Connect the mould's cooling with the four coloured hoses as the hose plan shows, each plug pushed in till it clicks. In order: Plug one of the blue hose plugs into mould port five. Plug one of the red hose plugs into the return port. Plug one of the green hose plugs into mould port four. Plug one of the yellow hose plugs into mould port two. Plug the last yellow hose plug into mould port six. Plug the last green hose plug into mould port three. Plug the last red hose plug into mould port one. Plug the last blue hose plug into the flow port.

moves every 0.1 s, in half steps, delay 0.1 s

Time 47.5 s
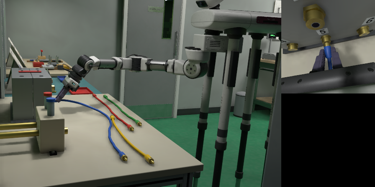C512 R399592612445580476460500592018e492550692

R496500499
R506500503
R508498503
hold
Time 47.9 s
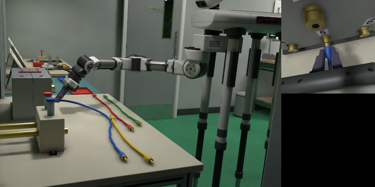C512 R399592612444579476461500592018e493551693

hold
R502498500500500500500
hold
hold
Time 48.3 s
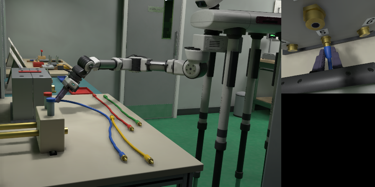C512 R399592612443579476461499592018e493551693

hold
R500500500
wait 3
R500500500500500500517
hold
hold
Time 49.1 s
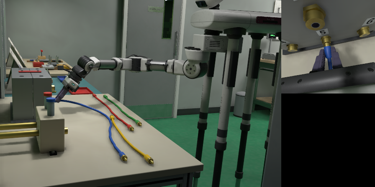C512 R399592612443579476461499592018e493551693

hold
hold
hold
hold
R511488506
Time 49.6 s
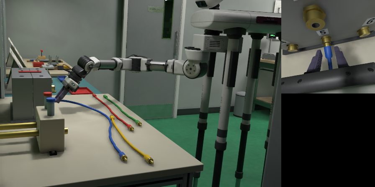C512 R399592612443579476461499592035e493551693

R529472512500498500500
R548456515500488500500
R563446509500472500500
R581456485500458498500
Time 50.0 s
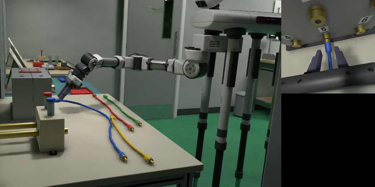C512 R404587614444579474458499591035e495549698

R601474454500448498500
R617492431500442500500
R621498426500442500500
R622500424498442498500
